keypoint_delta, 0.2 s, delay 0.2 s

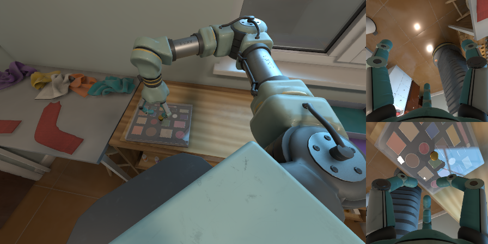R -94 446 369, 0 100 0, 98 0 20, 42, tips 0 -29 133, 26 14 133, -25 14 133. L -646 258 -24, 1 100 0, 20 0 98, 142, tips 0 82 147, 71 -41 147, -71 -41 147. Base. Head -34 54. Camera 600, 0 81 58, 100 0 0

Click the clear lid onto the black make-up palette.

done
